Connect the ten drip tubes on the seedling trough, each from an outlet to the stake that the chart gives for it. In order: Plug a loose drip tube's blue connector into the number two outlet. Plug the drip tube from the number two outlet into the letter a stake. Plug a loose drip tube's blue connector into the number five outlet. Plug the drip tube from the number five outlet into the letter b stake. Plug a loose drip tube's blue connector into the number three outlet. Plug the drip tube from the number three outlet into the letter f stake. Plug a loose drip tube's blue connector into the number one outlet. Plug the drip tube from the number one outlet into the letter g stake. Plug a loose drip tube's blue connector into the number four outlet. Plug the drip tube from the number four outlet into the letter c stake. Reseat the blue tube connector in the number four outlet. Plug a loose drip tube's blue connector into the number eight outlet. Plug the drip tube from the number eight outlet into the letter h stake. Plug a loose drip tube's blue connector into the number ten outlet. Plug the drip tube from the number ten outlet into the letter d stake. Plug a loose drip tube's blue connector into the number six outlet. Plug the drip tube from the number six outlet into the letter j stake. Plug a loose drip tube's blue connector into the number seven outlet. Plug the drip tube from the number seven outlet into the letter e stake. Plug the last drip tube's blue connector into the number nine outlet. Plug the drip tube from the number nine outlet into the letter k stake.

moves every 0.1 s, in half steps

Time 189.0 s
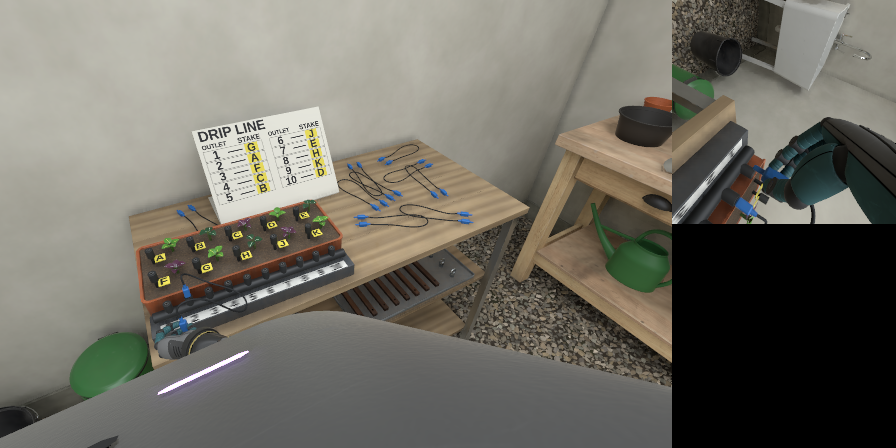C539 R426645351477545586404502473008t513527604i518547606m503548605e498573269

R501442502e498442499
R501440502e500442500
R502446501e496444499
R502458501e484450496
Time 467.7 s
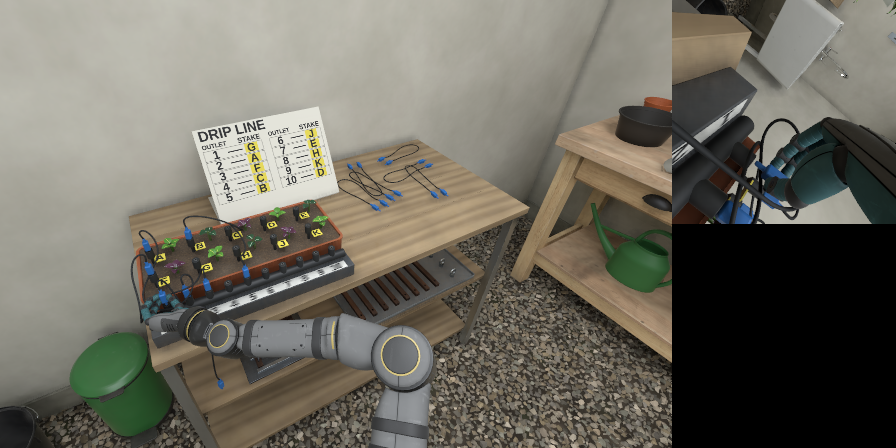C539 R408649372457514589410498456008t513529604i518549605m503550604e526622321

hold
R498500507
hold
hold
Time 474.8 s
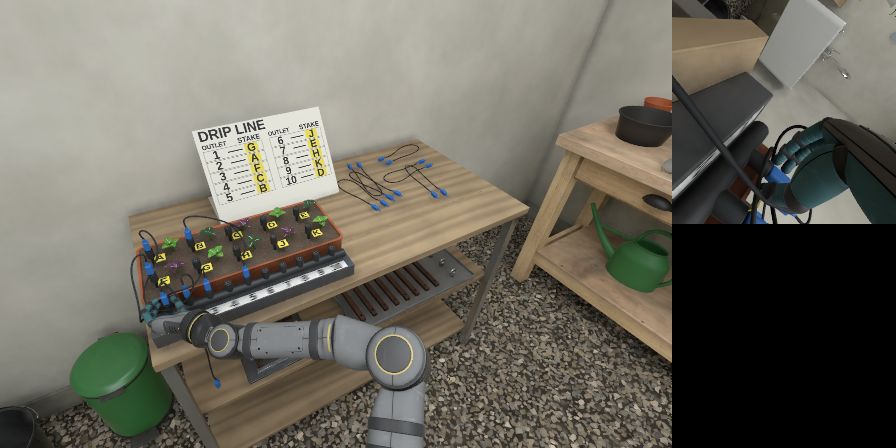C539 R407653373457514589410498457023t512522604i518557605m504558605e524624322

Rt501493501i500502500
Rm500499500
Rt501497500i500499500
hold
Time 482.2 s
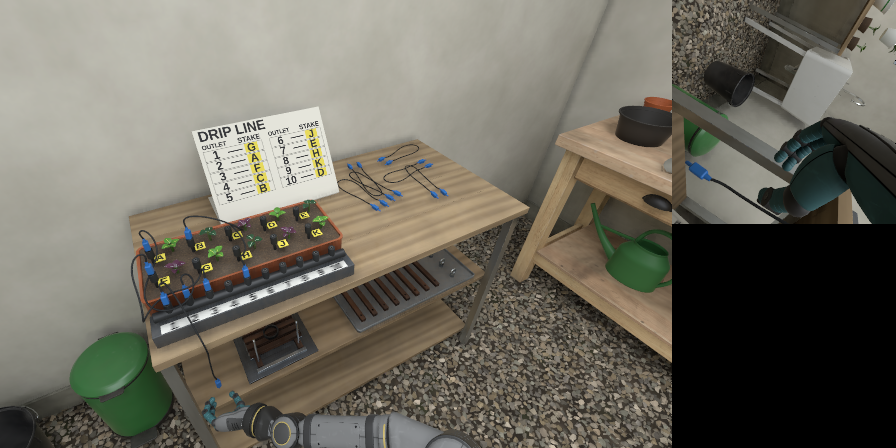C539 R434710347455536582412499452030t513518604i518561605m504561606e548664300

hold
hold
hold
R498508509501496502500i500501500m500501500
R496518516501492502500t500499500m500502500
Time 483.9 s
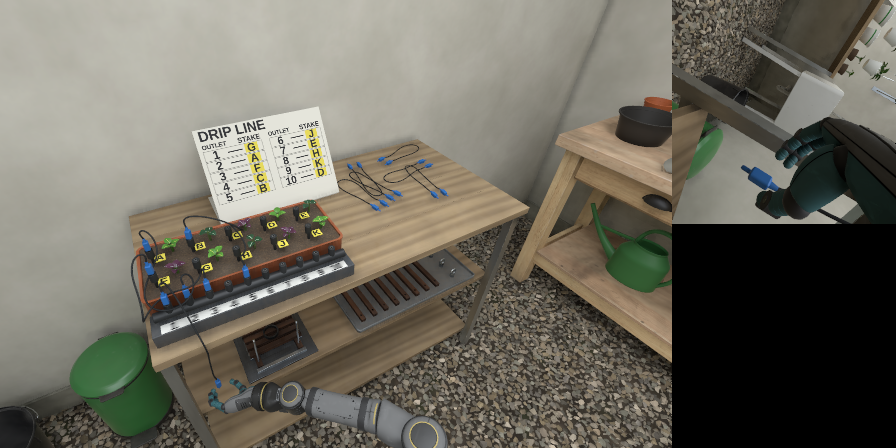C539 R426732365436532569426495433037t512515604i518564605m504564606e545699319

hold
hold
hold
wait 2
Re496490501
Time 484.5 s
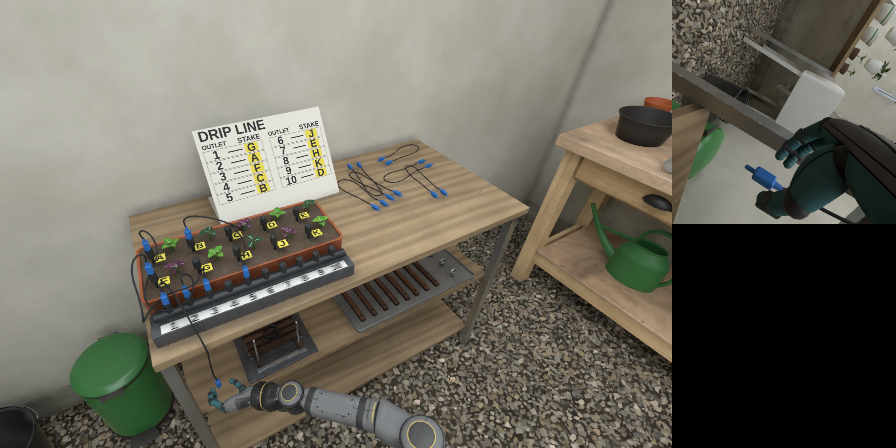C539 R426732365436532570425495434037t512515604i518564605m504564606e544699319

hold
hold
hold
hold
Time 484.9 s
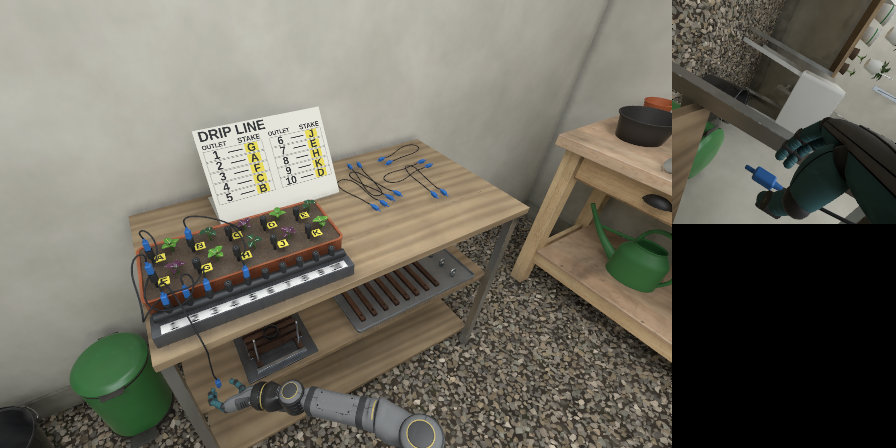C539 R425732365436532570425495434037t512515604i518564605m504564606e544698319

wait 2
R500502500
R500512500e500510500
R500530500e500526500
R500548500e500544500
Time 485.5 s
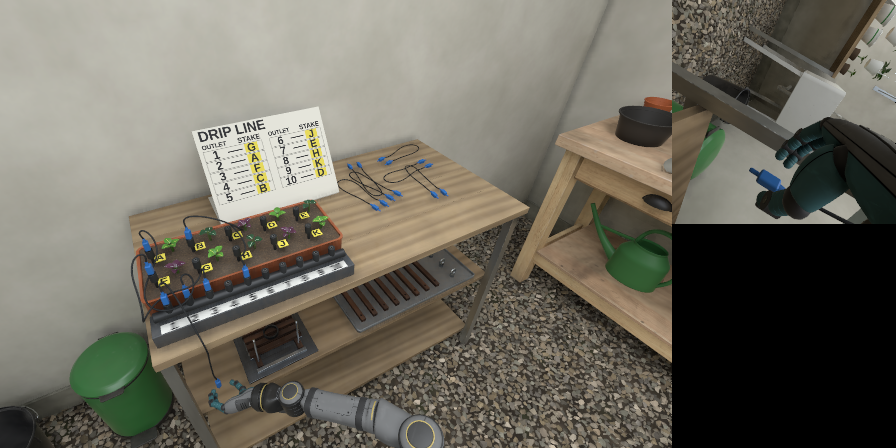C539 R425735365436532570425495434037t512515604i518564605m504564606e544699319

R500556500e500554500
R500550500e499550498
R500534500
hold
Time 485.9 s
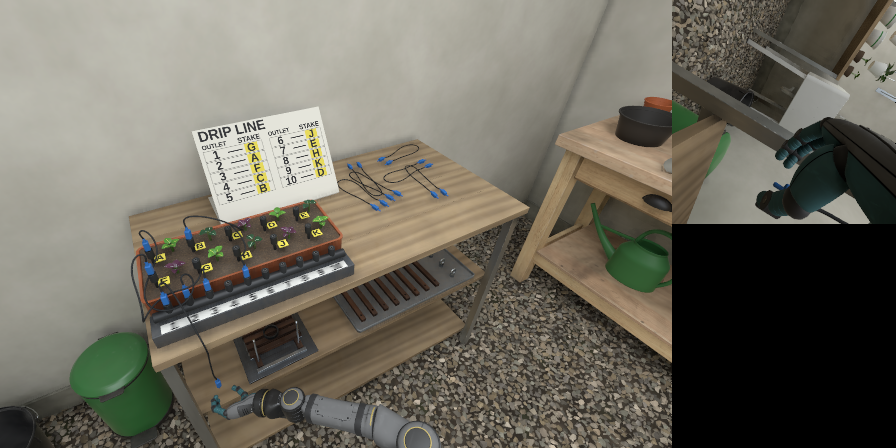C539 R425742365436532570425495434037t512515604i518564605m504564606e544706319

hold
hold
hold
R500494500m500499500
R498488501501500502500t500501500i500499500
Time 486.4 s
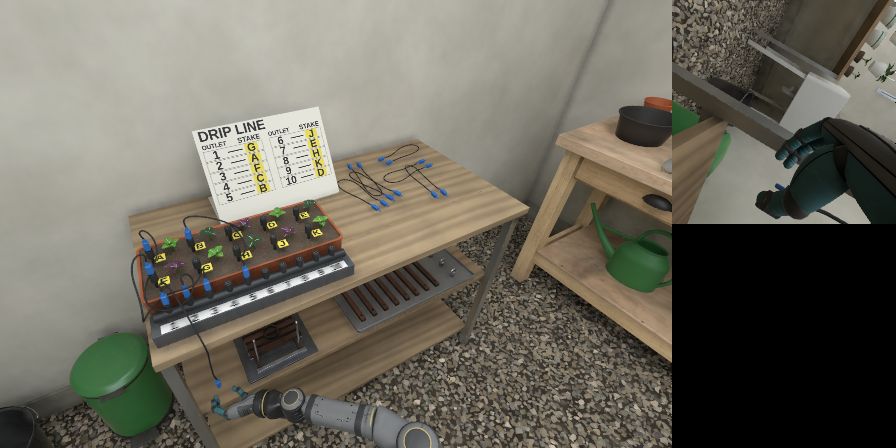C539 R425742365436532570425495434037t512515604i518564605m504564606e544707319

R496476501503500503500
R494468502504500505500t500502500i500498500m500498500
R494460500506502505500t501505499i500497499m500498499e502500499
R494458500506502505500t500502500i500499500
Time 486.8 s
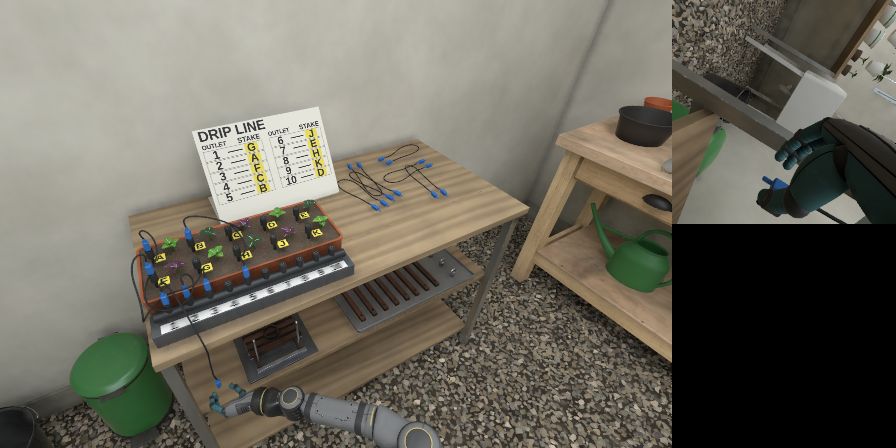C539 R425738365436530570425495434031t513518604i518561605m504562605e544706319

R494462500t500503500i500497500m500498500
R494470502503500503500t500499500i500500501m500500501
Rt500499500
R498490501501500502500i500501500
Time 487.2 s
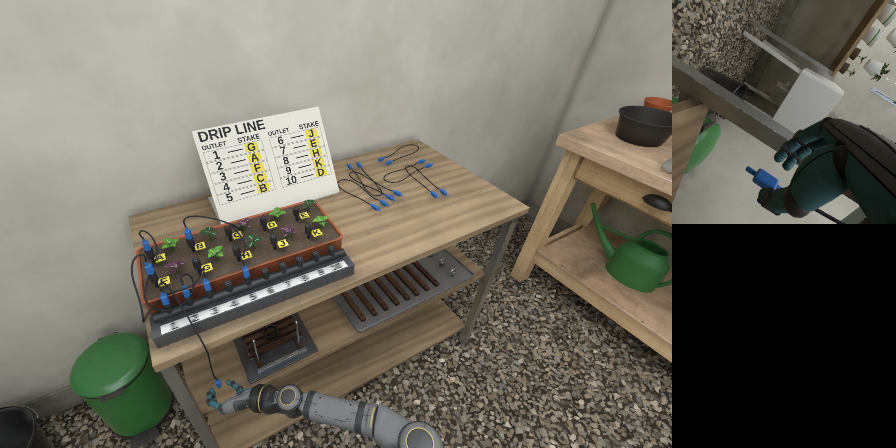C539 R424733365435528571425495434031t513518604i518561606m504562606e544705319

Rm500500499
R500498500
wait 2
R496500501499504498500t500502500i500498500
R490500501501510496500t500507499i500495499m500498500
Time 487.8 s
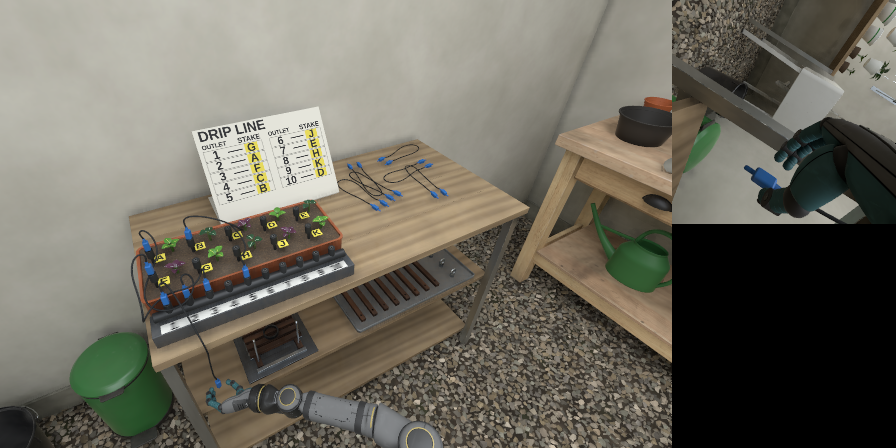C539 R424733365436528572425495435030t513518604i518560605m504561605e544705319

R482500503500518492500t500503500i500497500m500497500
R477500507499522490500t500504500i500497500m500498500
R477502513499518490500t500499500i500500501
R478506517t500502500i500498500m500499500
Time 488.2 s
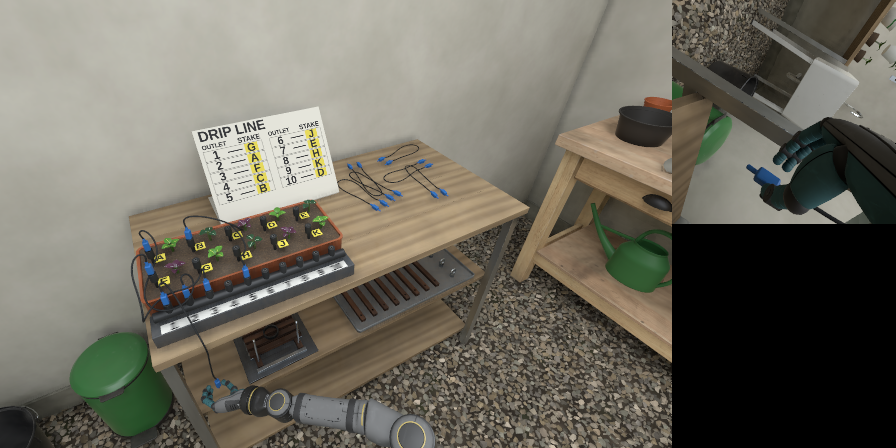C539 R421733367445531577419499442024t513522604i518557606m504559605e540699320

R483508520t500499501i500501500
R486506517
hold
R495502506t500499500
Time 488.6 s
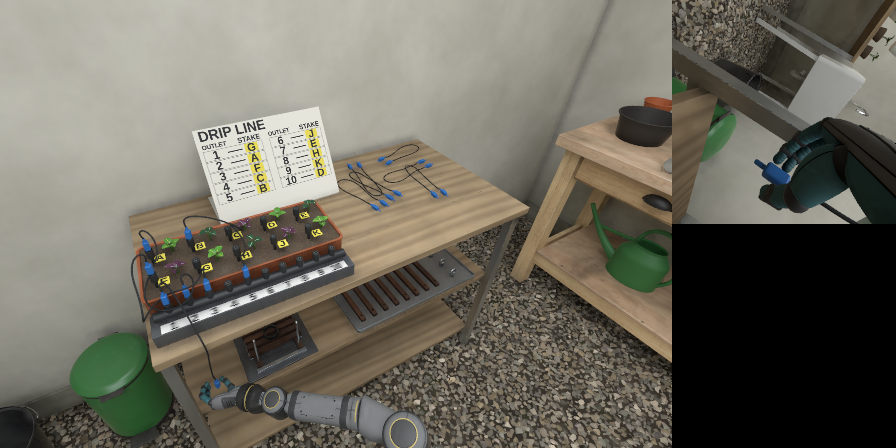C539 R419734369446531578418500443024t513521605i518558605m504558605e537698321

hold
hold
hold
Rt500504500i500497500m500498501
Rt500506500i500494500m500496501
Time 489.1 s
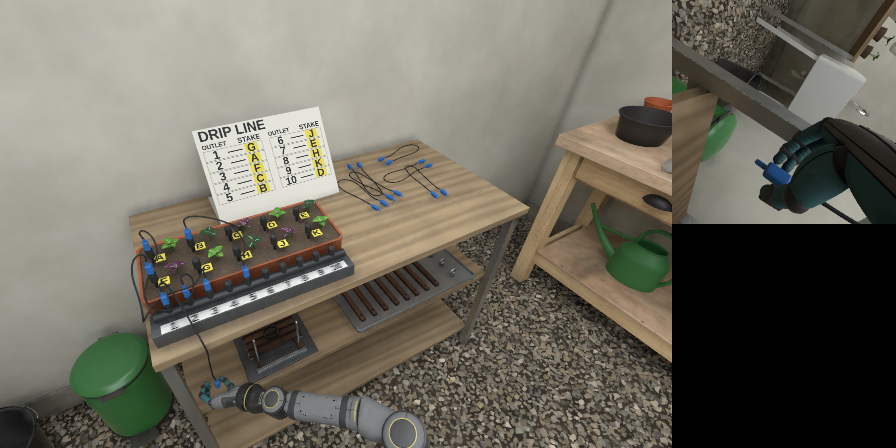C539 R418734369446531578418500443022t513522605i518557606m504557605e536698322

Rm500495500
Rt500505500i500494500m500494500
Rt500505500i500494500m500494500
Rt500505500i500494500m500495500
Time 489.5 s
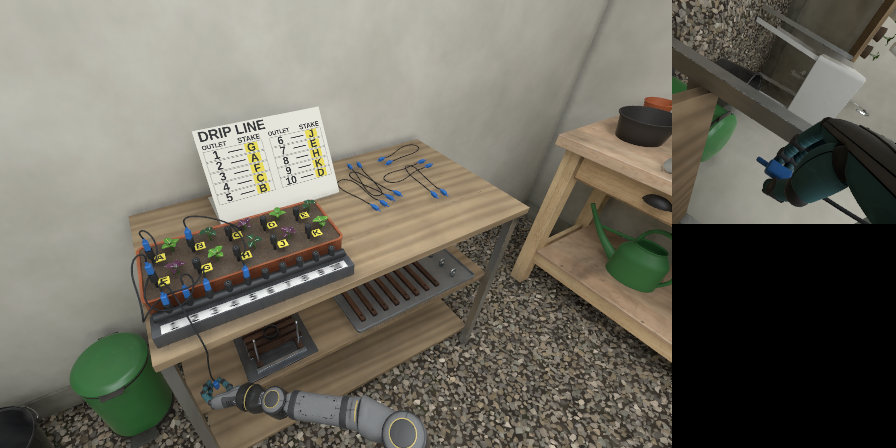C539 R418734369446531578418500443009t513528605i518550606m504551606e536698322

Rt500505500i500493500m500494500
Rt500506500i500493500m500494500
Rt500501499i500498499m500494499
Rt501505498i499494498m500499499
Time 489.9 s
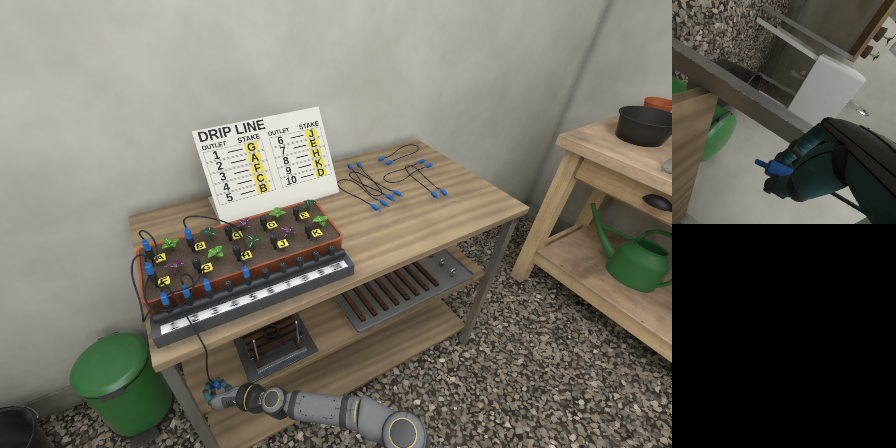C539 R418734369446531578418500443004t512529605i518547607m504544605e536698322

Rt502512496i499490496m500499498
Rt503519493i499488495m500498498
Rt503521492i499488495m500497498
Rt504521492
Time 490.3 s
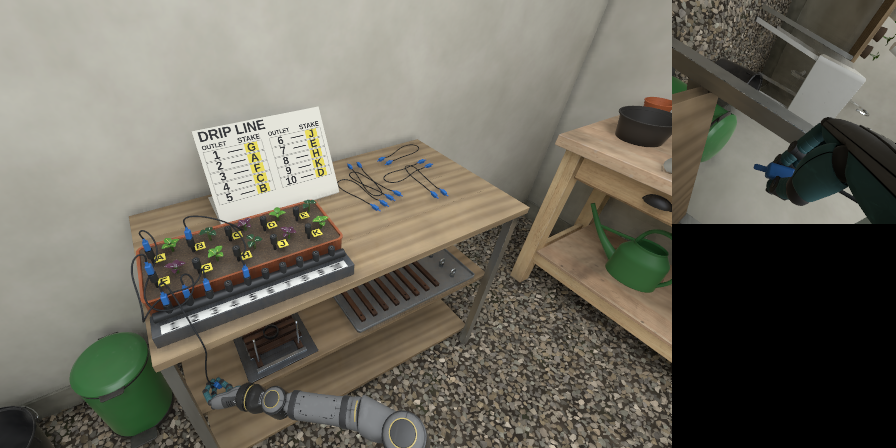C539 R418734369446531578418500443000t510530604i518545606m504542603e536698322

Rt505519494i498488495
Rt507518494i498488495
Rt505512496i499492497
Rt501503499i501498499
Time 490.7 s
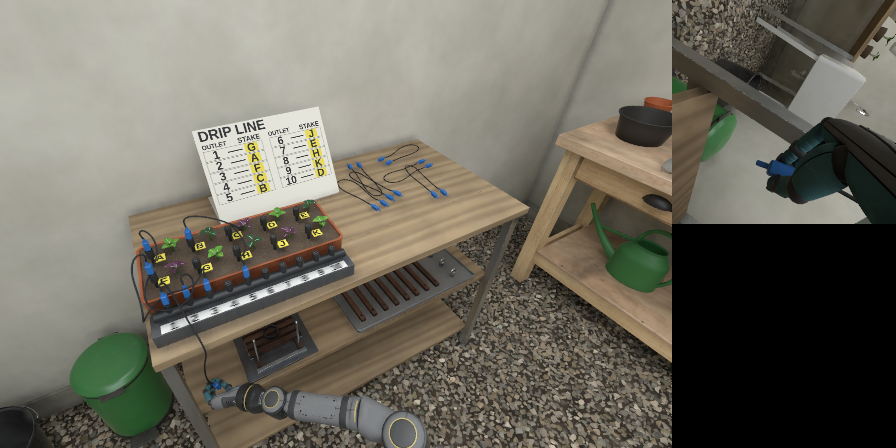C539 R418734369446531578418500443000t511532604i517546606m504541603e536698322

Rt499498500i501500500m500501500
Rt499497500i501501500m500502500
Rt499497500i501502501m500503500
Rt499497500i500502501m500503501
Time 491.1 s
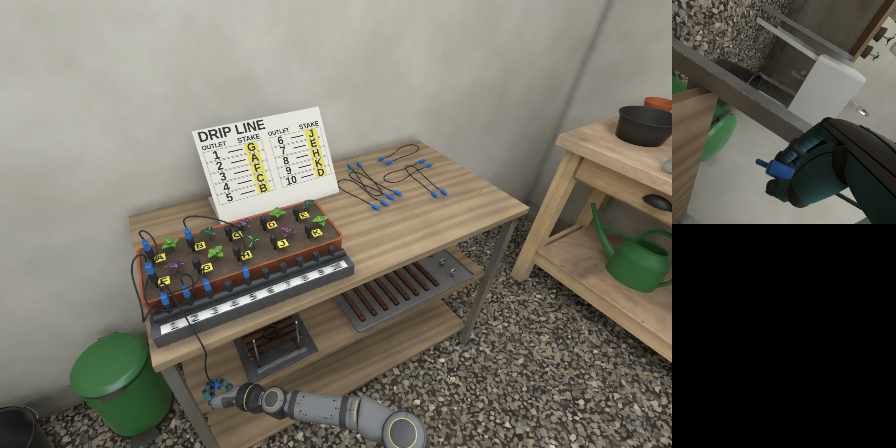C539 R418734369446531578418500443005t510528604i518548607m504544603e536698322

Rt500495500i500506500m500506501
Rt502498500i500508500m500506502
Rt503500500i500507499m500506501
Rm500504501
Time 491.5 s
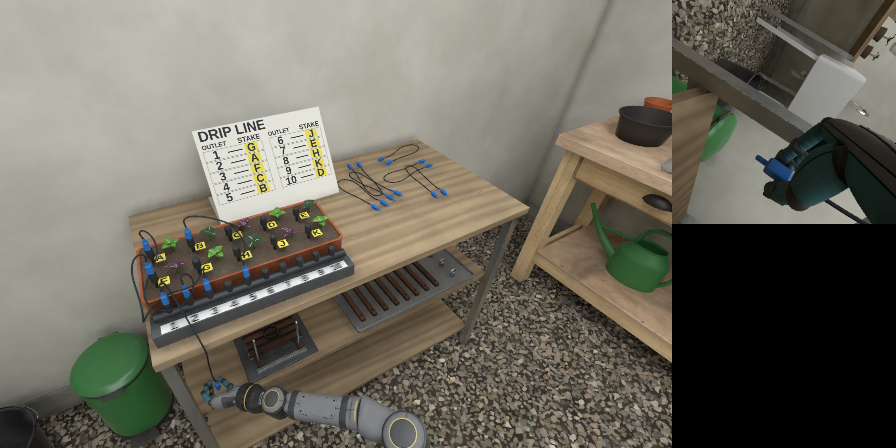C539 R418734369446531578418500443013t511526604i518552608m504549604e536698322

Ri500500498
Rt501500500
Rt501497500i500501499m500504501
Rt501492500i500507499m500509500
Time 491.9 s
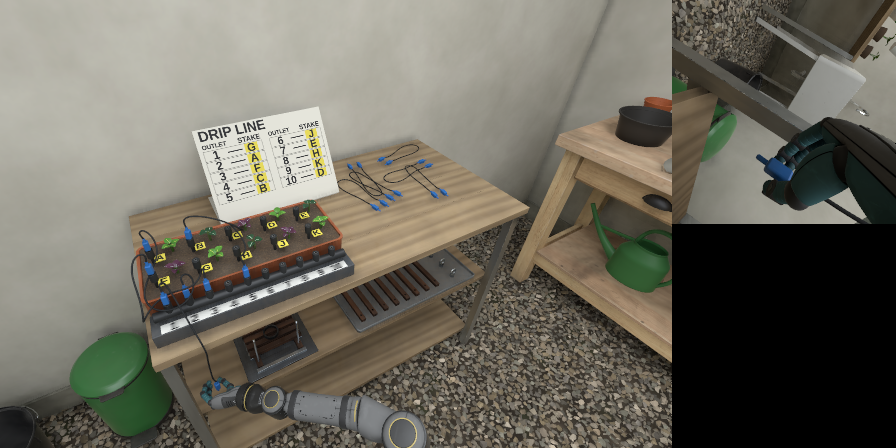C539 R418734369446531578418500443016t513525604i518554606m504553605e536698322

Rm500508500
hold
hold
hold
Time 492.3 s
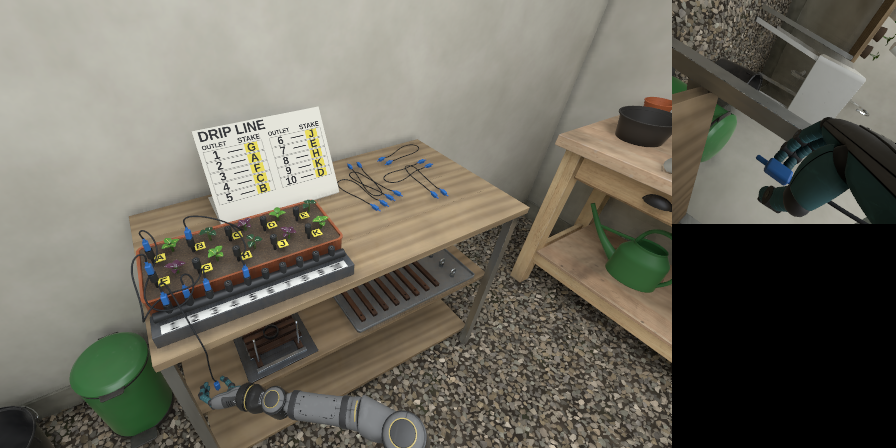C539 R418734369446531578418500443028t513519604i518560605m504560605e536698322

Rt500498500i500502500m500501500
R502498499
R505496496i500501500
R507496494
R508494493
R507496496
